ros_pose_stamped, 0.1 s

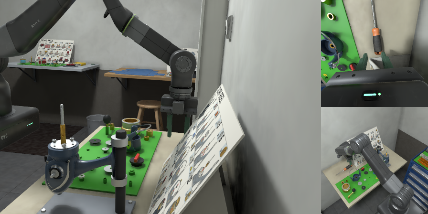R 694 43 81, 0 0 -100, 100 -4 0, 41. Base. Camera 747 -768 373, -13 96 -25, 99 15 5
pose: {position: {x: 0.6939, y: 0.0426, z: 0.0811}, orientation: {x: -0.720, y: -0.694, z: 0.001, w: 0.001}}
gripper: {position: 0.0406}
base: {forward: 0.0000, left: 0.0000, turn_left: 0.000}

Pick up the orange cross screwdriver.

pose: {position: {x: 0.7019, y: 0.0449, z: 0.0672}, orientation: {x: -0.695, y: -0.719, z: 0.001, w: 0.001}}
base: {forward: -0.0001, left: 0.0000, turn_left: 0.000}
